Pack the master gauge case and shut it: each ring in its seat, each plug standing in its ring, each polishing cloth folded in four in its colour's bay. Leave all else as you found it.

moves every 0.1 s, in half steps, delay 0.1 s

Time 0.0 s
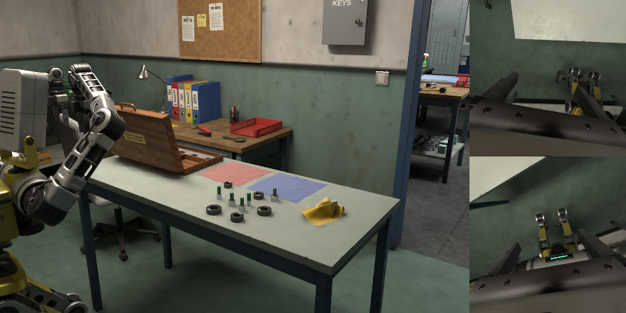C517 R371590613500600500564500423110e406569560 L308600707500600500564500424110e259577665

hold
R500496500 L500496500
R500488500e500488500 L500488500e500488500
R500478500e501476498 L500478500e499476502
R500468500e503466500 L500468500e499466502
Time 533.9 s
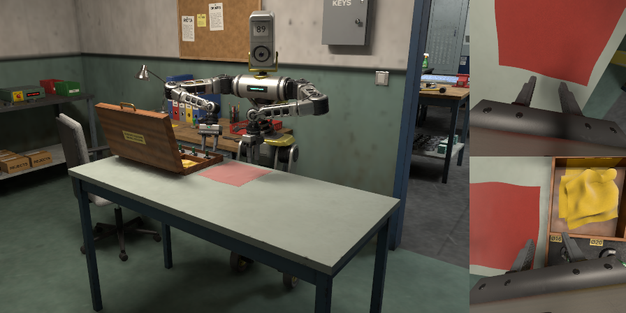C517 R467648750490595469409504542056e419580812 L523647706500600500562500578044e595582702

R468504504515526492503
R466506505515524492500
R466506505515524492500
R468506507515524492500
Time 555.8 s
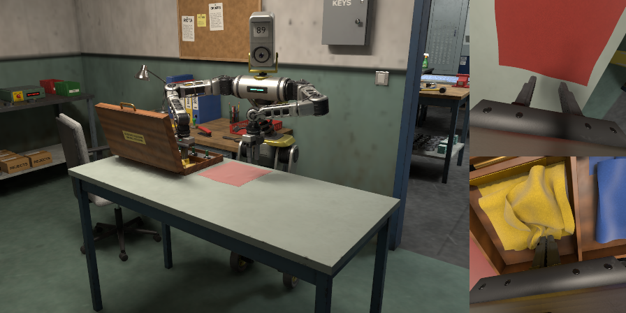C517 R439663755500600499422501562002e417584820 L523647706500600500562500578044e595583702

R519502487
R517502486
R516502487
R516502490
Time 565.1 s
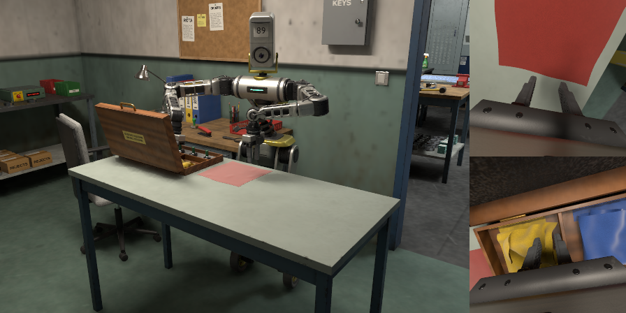C517 R423659746487598484422500562026e417583822 L523647706500600500562500578044e595583702

R498512499
hold
hold
R500500500
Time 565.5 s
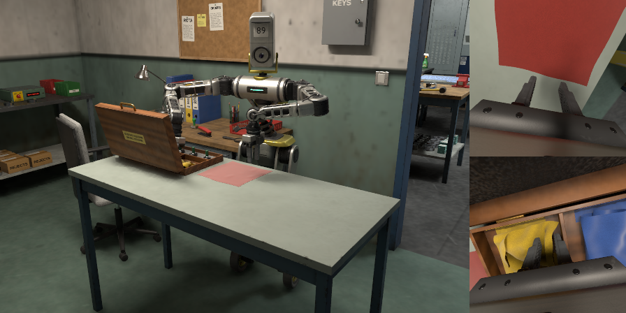C517 R423661745487598484422500562026e417584822 L523647706500600500562500578044e595583702

hold
R500500500500500500490
hold
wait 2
R500500500500500500492
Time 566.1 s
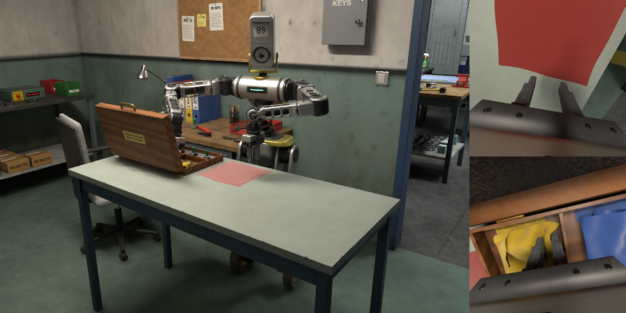C517 R423661746487598484422500562016e417584822 L523647706500600500562500578044e595583702

hold
R500500500500500500494
R500500500500500500494
R500500500500500500494
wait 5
R504492501501500498500e501490496
R509484502
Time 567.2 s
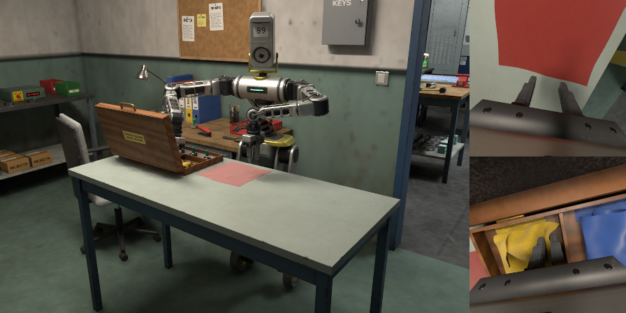C517 R423660746487598484422500562012e417583822 L523647706500600500562500578044e595582702

R511476502503500497500
R515472505
R521470503504500495500
R527472502507500495500
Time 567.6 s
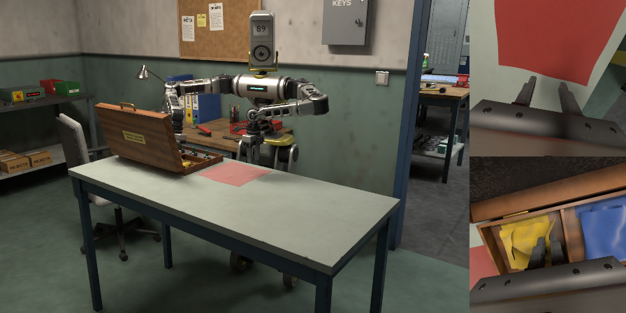C517 R426655746489598485422500562012e417581822 L523647706500600500562500578044e595582702

R530476502507498495500
R533482502507500495500
R536484502507500495500
R538488499507500495500
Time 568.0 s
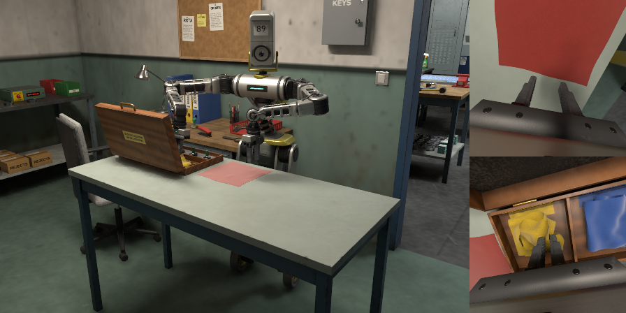C517 R433650747492599491422500562012e417580819 L523647706500600500562500578044e595582702

R540494500505500494500
R540502503504500495500
R537506503504500495500
R531508501e504498480
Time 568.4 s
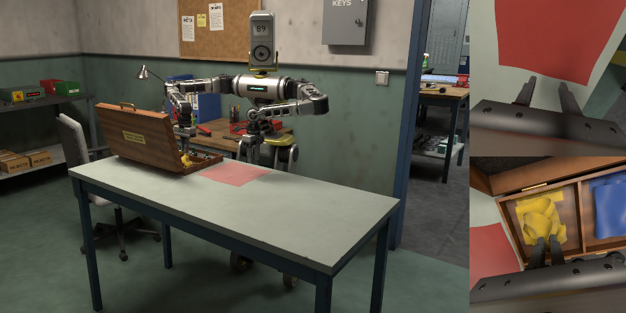C517 R441649747496600494422500562012e418580816 L523647706500600500562500578044e595582702

R523508498501500498500
R517506499501500498500
hold
hold
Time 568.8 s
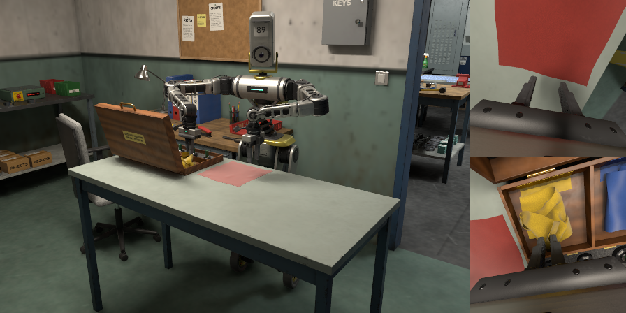C517 R446651747497600496422501562012e418580813 L523647706500600500562500578044e595582702

hold
R503506503
R505514507503500500500
R504520511
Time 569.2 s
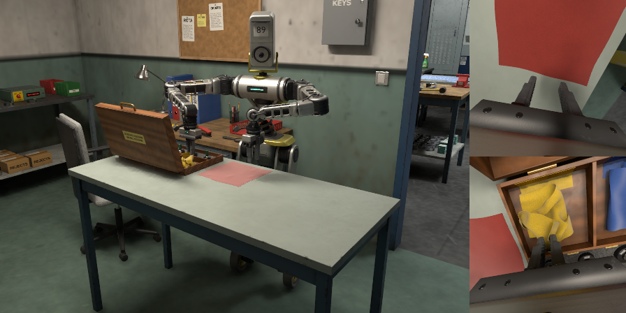C517 R447652748497600496422500562012e419580813 L523647706500600500562500578044e595582702

R502522513
R502524513501500498500
R502526513504500498500
R500526513504500498500
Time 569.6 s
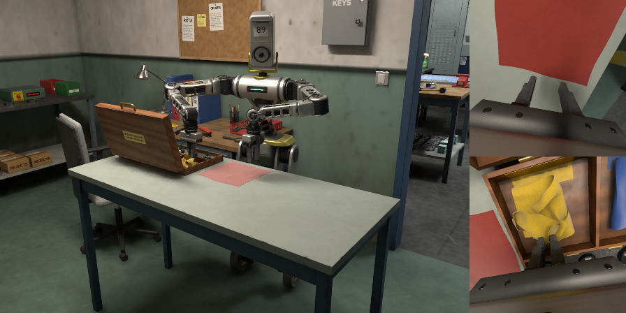C517 R447657750498600498422500562012e418583814 L523647706500600500562500578044e595582702

R498526511503500497500
R496520510
R496512507501500498500
R499506504
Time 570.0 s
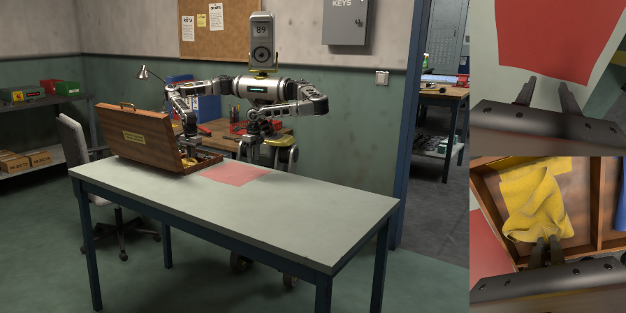C517 R447662752500600500422500562012e418584815 L523647706500600500562500578044e595582702

hold
hold
R500500500500500500524
hold
hold
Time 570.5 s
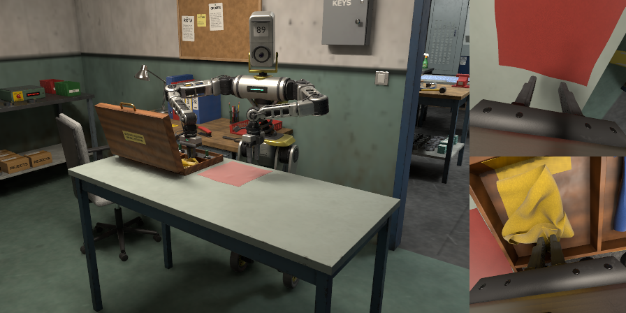C517 R447662753500600500422500562034e418585815 L523647706500600500562500578044e595582702

hold
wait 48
R500498500
R501488498
R500476497
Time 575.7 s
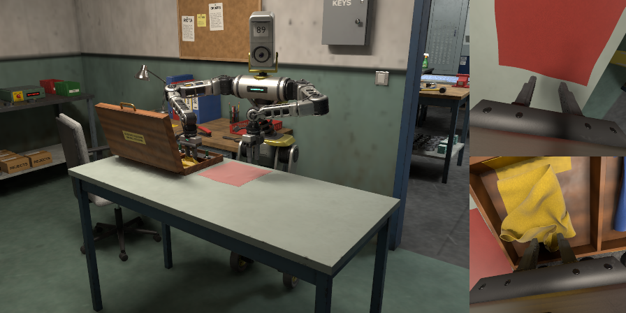C517 R447661753500600500422500562036e418584815 L523647706500600500562500578044e595582702

R498464499
R498456496499500502520
R496452489497500503500
R493452483495500503529e500476497
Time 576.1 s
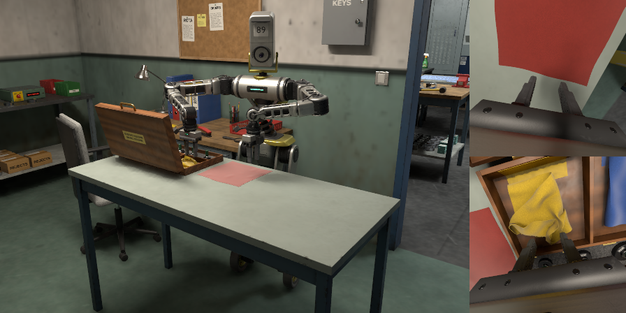C517 R446652751499600499422500562056e418581816 L523647706500600500562500578044e595582702

R494454479493500505500
R494458479492500506520
R494468482
R496480489497500503500
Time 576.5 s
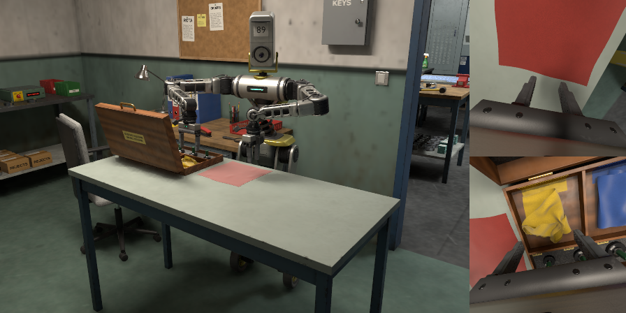C517 R445643747495600494422500562096e418577815 L523647706500600500562500578044e595582702

R498490493
hold
hold
hold
R495510493499500502489
